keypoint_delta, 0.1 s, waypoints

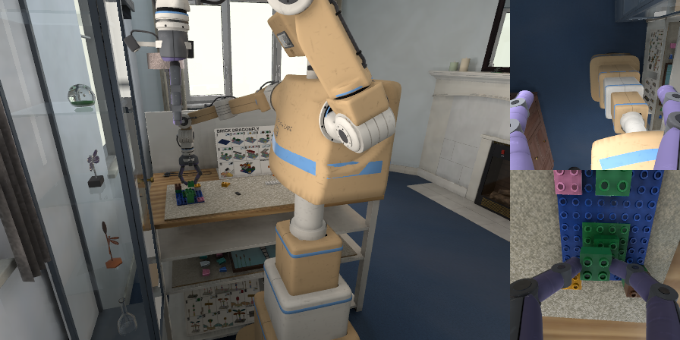R -321 561 1318, 0 100 0, -96 0 -29, 25, tips 0 -21 146, 0 21 146. L -158 95 594, -4 100 -1, -24 0 97, 126, tips 0 75 146, 0 -74 147. Base. Camera 641, 0 35 94, 100 1 0

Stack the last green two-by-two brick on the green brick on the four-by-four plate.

R502500499485500497513500505t500524489i500466483 L501501500500499501500500501 B513500500
